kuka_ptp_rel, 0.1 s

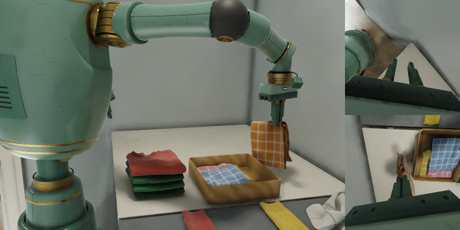R joints 76 99 -88 90 117 -85 -40, 310 -634 978, 3 -2 -100, -83 56 -4, 3. L joints 11 3 -34 121 49 -141 -21, 374 88 887, 30 0 -95, 91 -30 29, 30. Torso joints 377. Base. Camera -654 -786 1222, 86 46 -24, 47 -88 1

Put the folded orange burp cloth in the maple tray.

R: PTP_REL {A1 -0.24, A2 0.38, A3 -0.06, A4 0.01, A5 -0.38, A6 0.53, A7 1.29}
R: GRIP(5.1)
